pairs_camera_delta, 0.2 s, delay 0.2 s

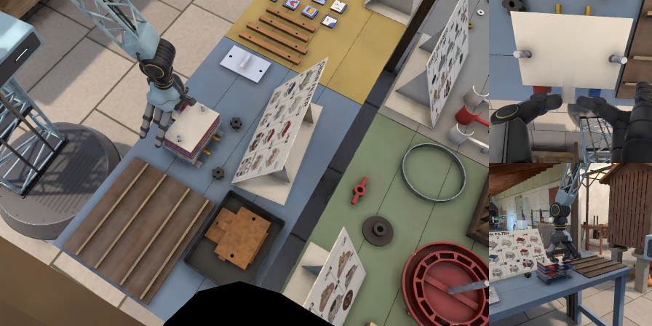R -238 -163 1283, -3 41 91, -52 77 -36, 22, tips 0 -26 158, 30 117 164, 0 20 160, -30 117 163. Base. Camera 1222, 3 -41 -91

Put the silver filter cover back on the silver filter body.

position x=+0 y=-14 z=-27 grip=+13 thumb thumb_x=+0 thumb_y=-5 thumb_z=+0 index index_x=+0 index_y=+7 index_z=-6 middle middle_x=+0 middle_y=+8 middle_z=+0 ring ring_x=+0 ring_y=+6 ring_z=-6 | base forward=+0 left=+0 turn_left=+0.0
